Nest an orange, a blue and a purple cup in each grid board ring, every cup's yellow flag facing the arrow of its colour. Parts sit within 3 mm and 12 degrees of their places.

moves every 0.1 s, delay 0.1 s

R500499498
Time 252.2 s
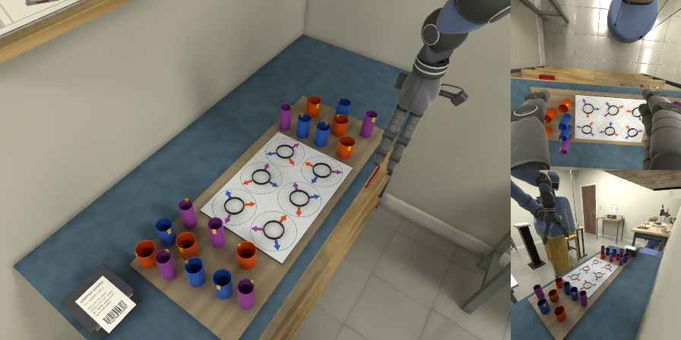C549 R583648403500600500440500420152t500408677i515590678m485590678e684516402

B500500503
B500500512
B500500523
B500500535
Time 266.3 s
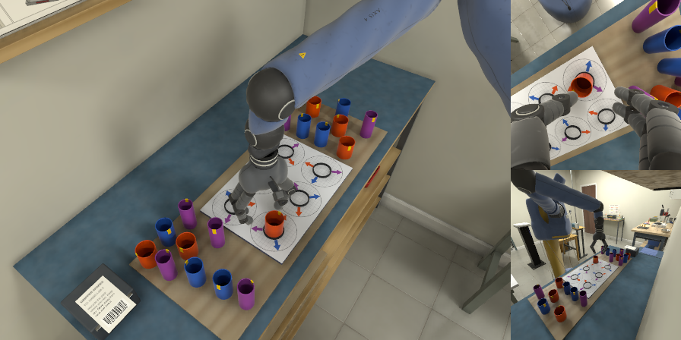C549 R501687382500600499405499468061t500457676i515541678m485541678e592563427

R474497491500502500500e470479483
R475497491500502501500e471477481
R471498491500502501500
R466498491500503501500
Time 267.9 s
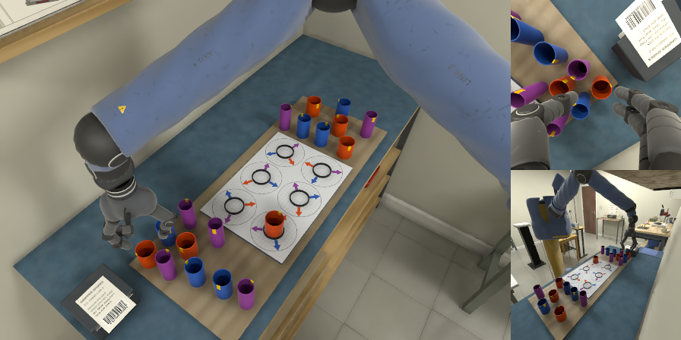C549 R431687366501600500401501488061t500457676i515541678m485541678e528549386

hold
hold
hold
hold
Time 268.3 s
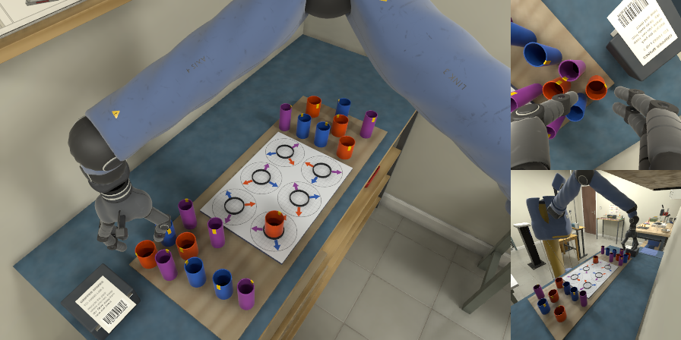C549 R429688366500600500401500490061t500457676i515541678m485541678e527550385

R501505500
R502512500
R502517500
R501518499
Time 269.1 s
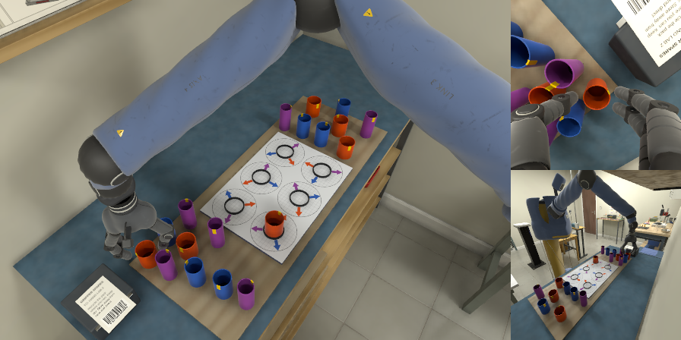C549 R430700366500600500401500490061t500457676i515541678m485541678e523556385

R502503499
hold
hold
hold
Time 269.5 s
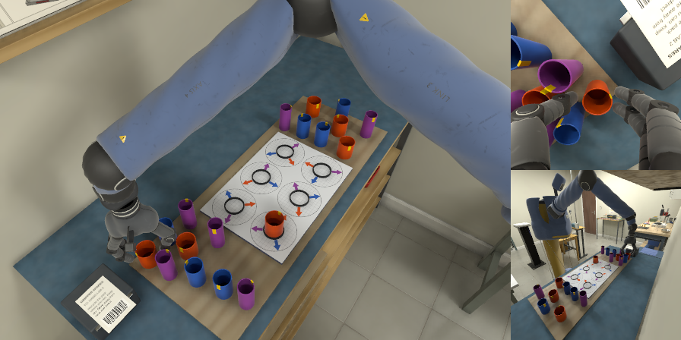C549 R430703366500600500401500490061t500457676i515541678m485541678e523558386

hold
Rt500508500i500492500m500492500
Rt500512500i500488500m500488500
Rt500512500i500488500m500488500
Rt500502500i500499500m500499500
Rt500504499i500498499m500498499
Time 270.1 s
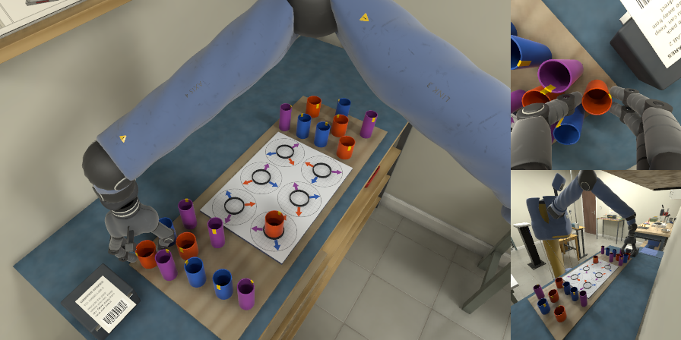C549 R430703366500600500401500490043t500467677i515532678m485532678e523558386

Rt500507498i500496499m500495499
R501494500t500508498i500494499m500493499
R501485499t500508498i500493499m500492499
R501474499t500509498
R501465499
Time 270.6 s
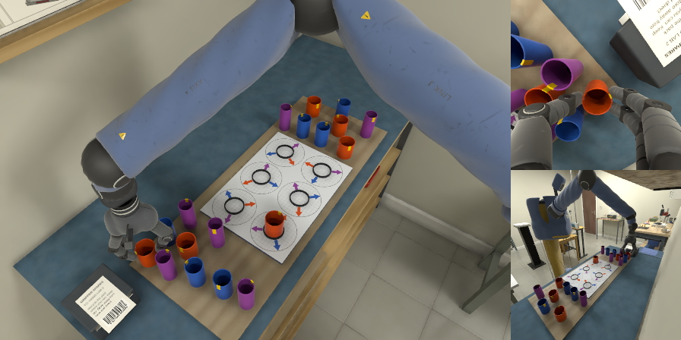C549 R430700366500600500401500490041t500468676i515531678m485532678e524556386

R502455500
R504448501
R510447507
R519452516500501499500
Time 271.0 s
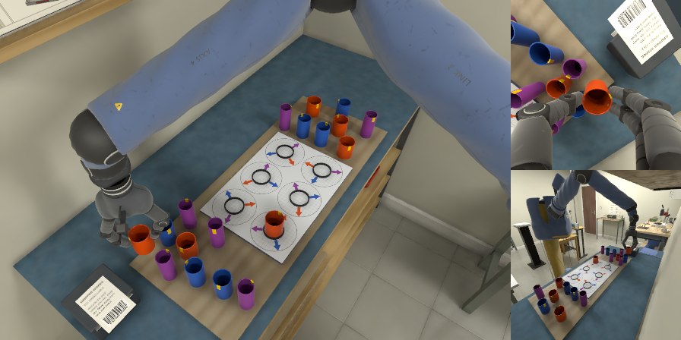C549 R430682366500600500401500490041t500468676i515531678m485532678e530547386

R528464525500503499500
R536478532500504499500
R540491536500504499500
R541501537501504499500
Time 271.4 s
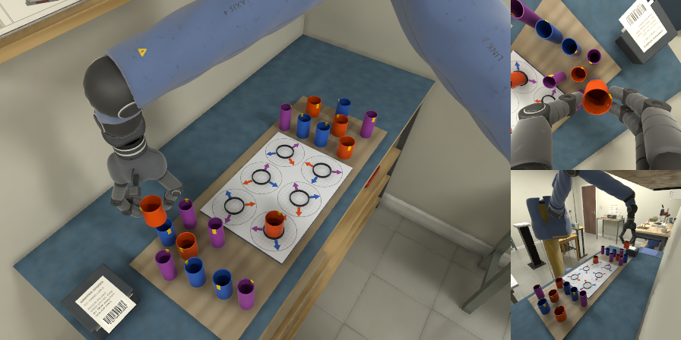C549 R442667376499600500400499493041t500468676i515531678m485532678e545540395

R542508537501504499500
R541511535501504499500
R541514535501504499500
R541516536501503499500e534521527
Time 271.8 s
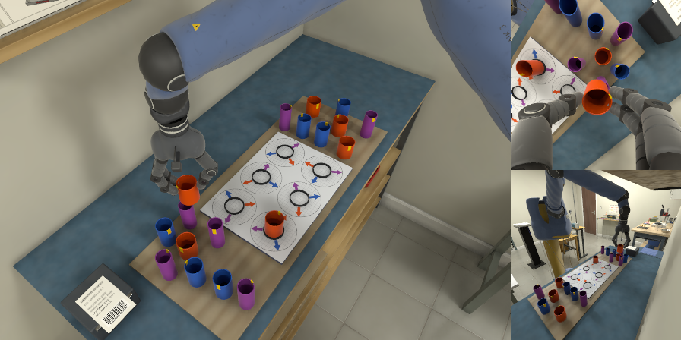C549 R460670392500600500400499499041t500468676i515531678m485532678e563545409

R541517535501503499500e534521525
R540516534502504499500e532521522
R539516534504504499500e528509514
R540517534504504499500e525497507
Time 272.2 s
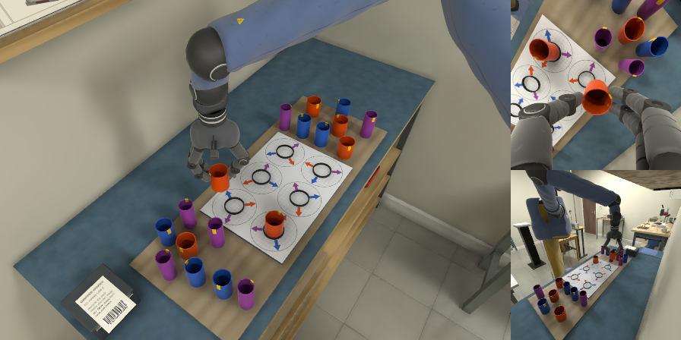C549 R478678407500600500400500505041t500468676i515531678m485532678e580555421

R540515534504504499500e526498507
R540516535504504499500e527504509
R536518530504504499500e521505507
R528519524504504500500
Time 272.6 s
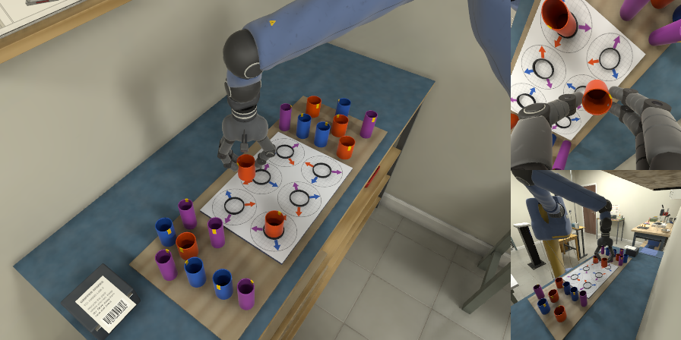C549 R495686422501600505401500511041t500468676i515531678m485532678e594554424

R518519515504503500500
R510517507503503499500
R504511502502502499500
R502504499
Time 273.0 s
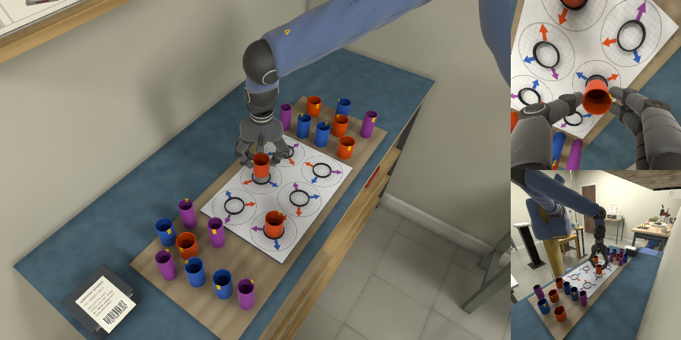C549 R504695430502600510401500516041t500468676i515531678m485532678e598557426

R502498499501500501500
R502497499
hold
R500501499501500500500
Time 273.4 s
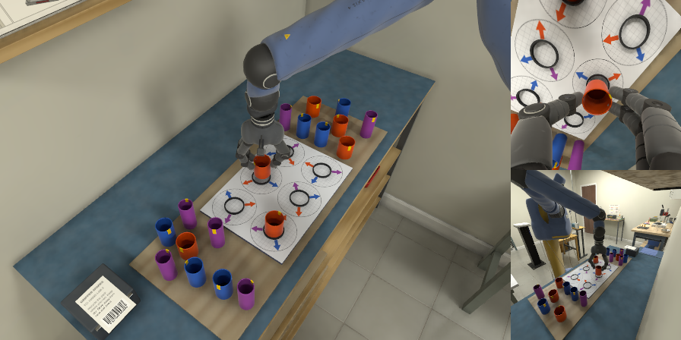C549 R505696430502599511401500517041t500468676i515531678m485532678e598557426

R500506498503501501500
R500507498503501501500
R501503498
R501500497
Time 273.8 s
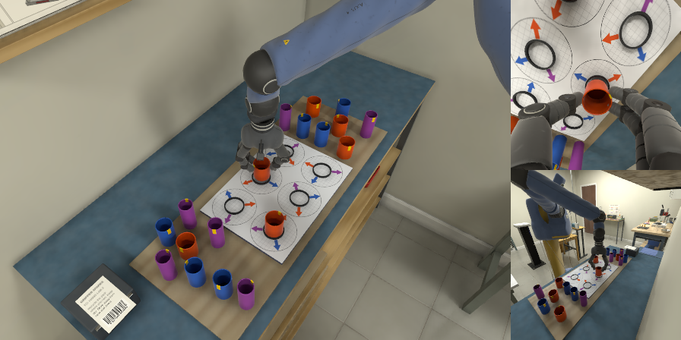C549 R504699430501599514402499517041t500468676i515531678m485532678e597559426

R501499496
R501500497499500500500
R501500501496500501500
R501501504493500501500
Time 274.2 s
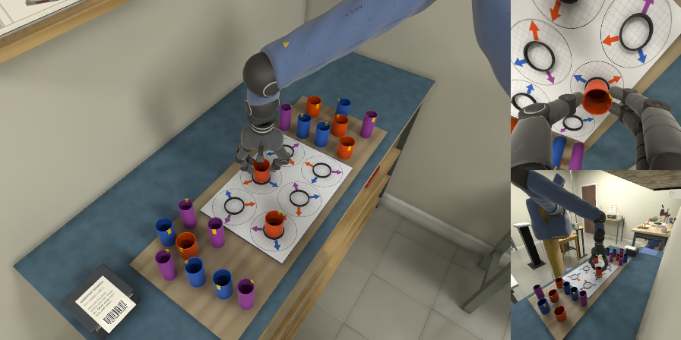C549 R504700429501599513402499517041t500468676i515531678m485532678e597559426

R503501505492500501500
R502501504494500501500
hold
hold
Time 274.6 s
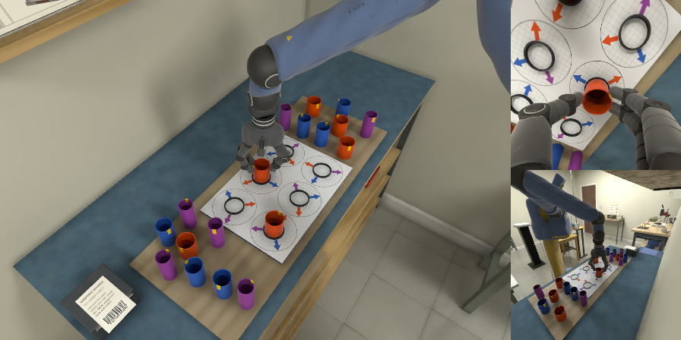C549 R504701431499600503402499517041t500468676i515531678m485532678e600561427

hold
hold
Rt500504499i500497499m500496499
Rt500499500i500499500m500499500
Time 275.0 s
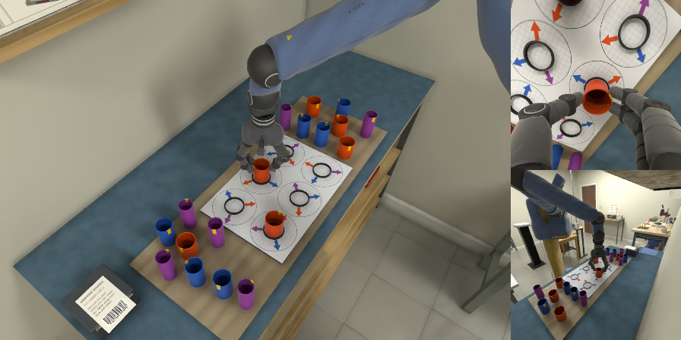C549 R504701431499600503402499517041t500468676i515531678m485532678e601561427

Rt500498500i500502500m500502500
Rt500498500i500503500m500503500
Rt500497500i500504500m500504500
Rt500492500i500508500m500507500
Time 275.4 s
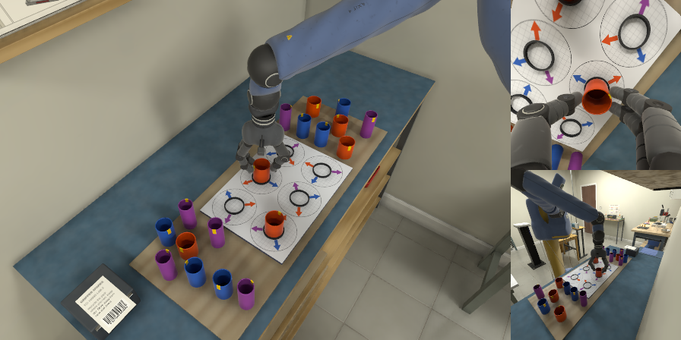C549 R504701431499600503402499517045t500466677i515533678m485534678e601561427

Rt500492500m500507500
hold
Ri500503500
hold
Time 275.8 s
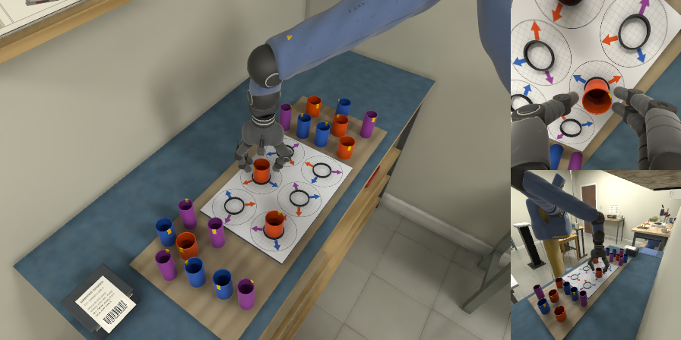C549 R504701431499600503402499517060t500458677i515540678m485541678e601561427

Ri500501500
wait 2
R502490499
R502481499
R505470501
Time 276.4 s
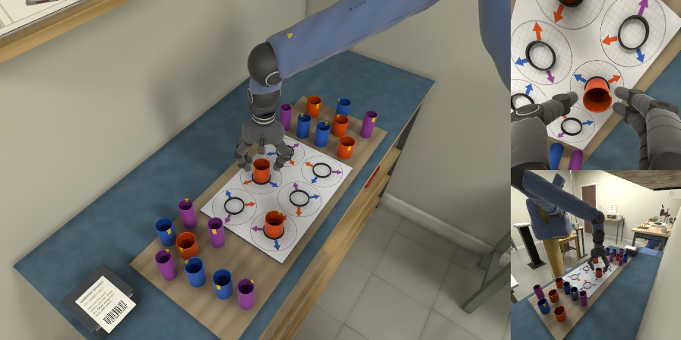C549 R504699431499600503402499517061t500457677i515541678m485541678e601560427

R510465506e510477492
R522472517500502500500e518476492
R535483527500504500500e525480494
R542491532499506500500e529484496
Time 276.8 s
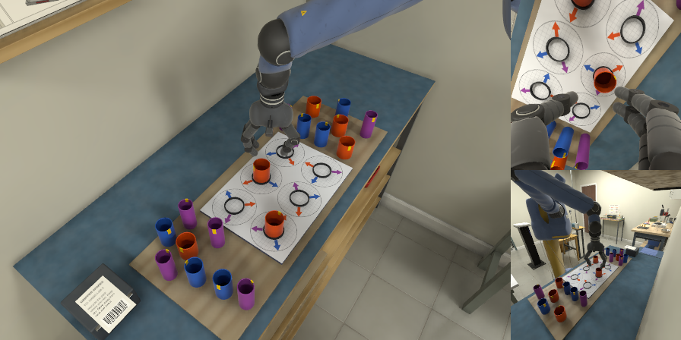C549 R512687436499600503402498520061t500457677i515541678m485542678e607549424

R544496533500507500500e527488496
R544498533500508500500e525490496
R544498533500508500500
R544497533501507500500
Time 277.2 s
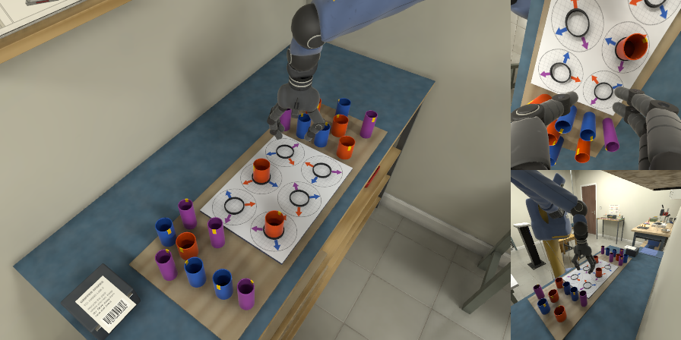C549 R531686450499600503405498530061t500457677i515541678m485542678e621542420

R544498532500507500500
R544497533500508500500
R544497533500508500500
R544497533499507499500
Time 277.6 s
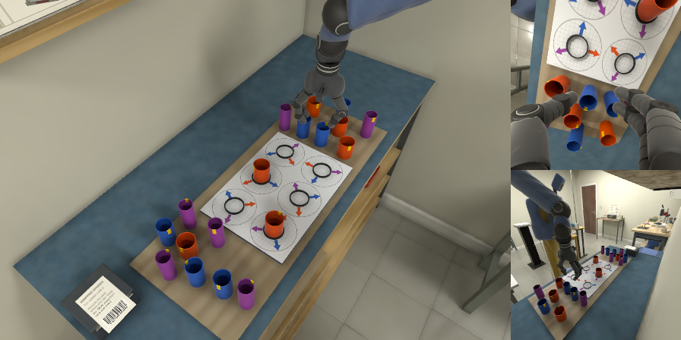C549 R550686464499600502409498541061t500457677i515541678m485542678e632538418

R542498532499507499500
R536499527500508500500
R530500522500508500500e504504501
R521503515499506499500e498506504
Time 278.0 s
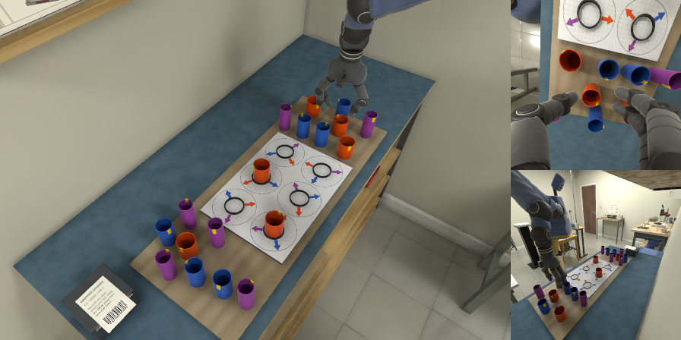C549 R568686477499600501414499551061t500457677i515541678m485542678e640537416

R513506508500505499500e496509506
R506504503e496509506
hold
R500498499500500500500
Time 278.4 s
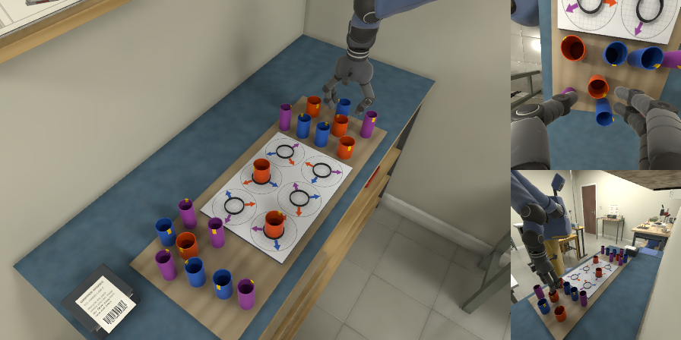C549 R573688481500600500417500556061t500457677i515541678m485542678e641538416

R500498499
hold
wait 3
R499498499
hold
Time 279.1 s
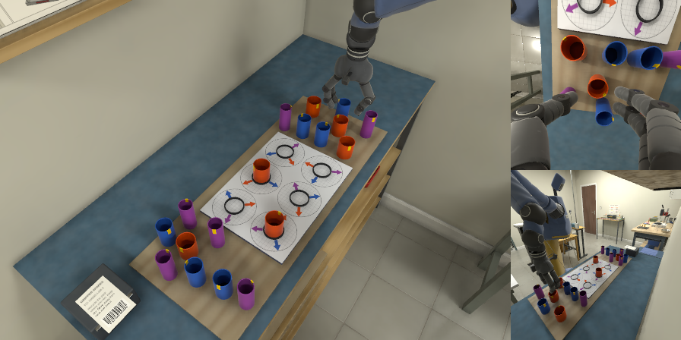C549 R573688481500600500417500556061t500457677i515541678m485542678e641538416

hold
hold
R500506498
R499513498
R499518499
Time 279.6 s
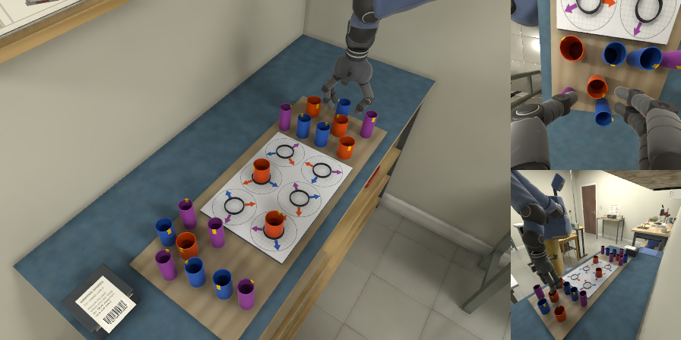C549 R572689480500600500417500556061t500457677i515541678m485542678e641539417

R500519500
R501521499
R501520498
R501514498
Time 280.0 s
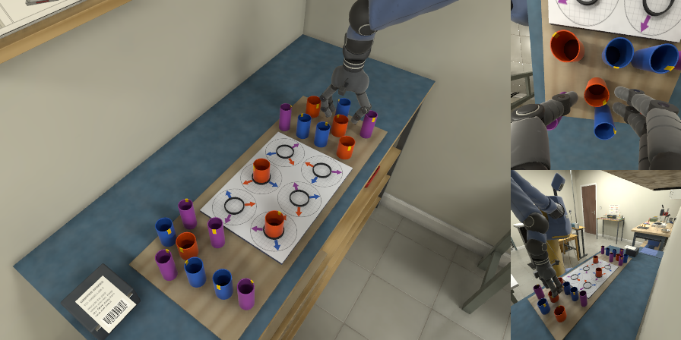C549 R572699481500600500417500556061t500457677i515541678m485542678e639544420

R501509499
R501504499
hold
hold
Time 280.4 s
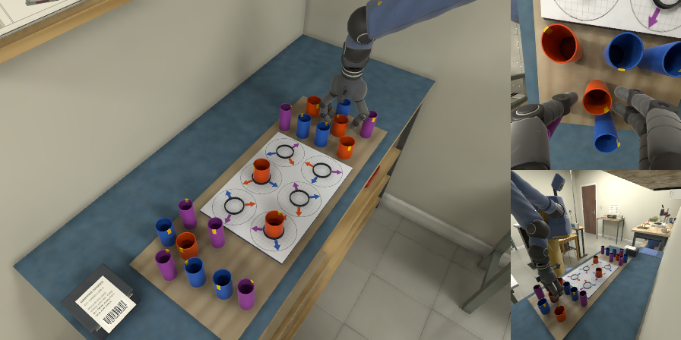C549 R572704480500600500417500556061t500457677i515541678m485542678e638547422

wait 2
Rt500508500i500492500m500491500
Rt500512500i500488500m500488500
Rt500512500i500488500m500487500
Rt500502500i500498500m500498500
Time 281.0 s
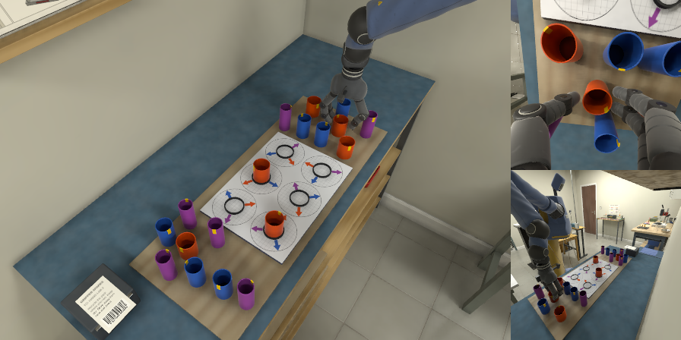C549 R572704480500600500417500556049t500463677i515536678m485535678e638547422

Rt500504498i500498499m500496498
Rt500508498i500496499m500494498
R500494499t500509498i500495499m500493498
R500486499i500494499m500492498
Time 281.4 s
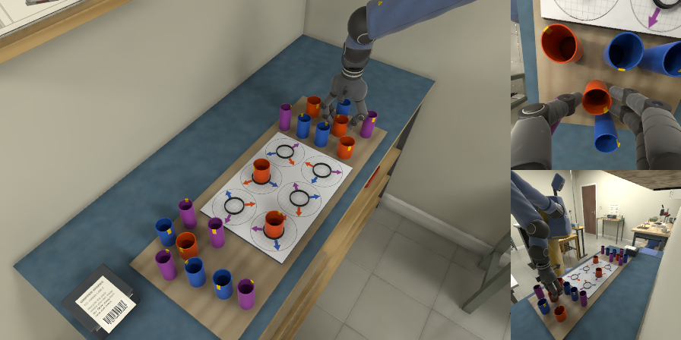C549 R572704480500600500417500556042t500467676i515532678m485532678e638547422

R501476499t500508498
R501467498i500494499
R500458497
R498452494
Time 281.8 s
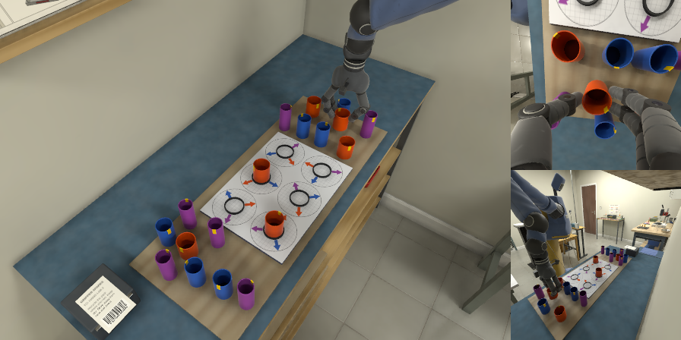C549 R572695480500600500417500556041t500468676i515531678m485532678e640542419

R494458483500498500500e500479487
R487472467500493500500
R482488456499489499500
R481501453499486499500
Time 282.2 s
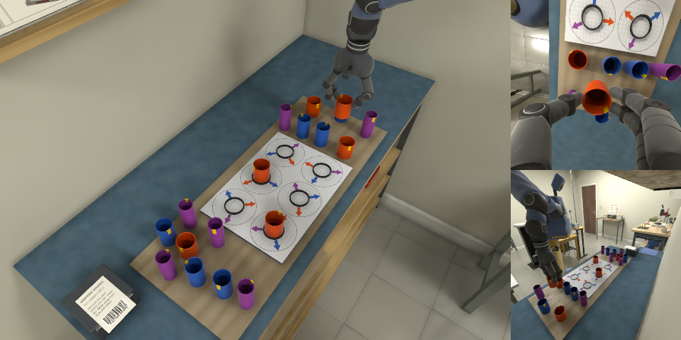C549 R569678473500600501415499552041t500468676i515531678m485532678e643531411

R481509453499484500500
R480512452499483501500
R482514453501483500500
R483518455503484500500
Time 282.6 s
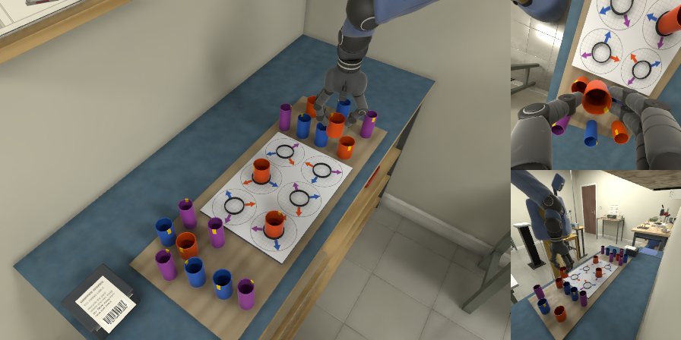C549 R559681453500600500405500531041t500468676i515531678m485532678e641529411

R486522462504484500500
R490525472505483500500e480511509
R494524483504485500500e481511509
R498519491503488500500
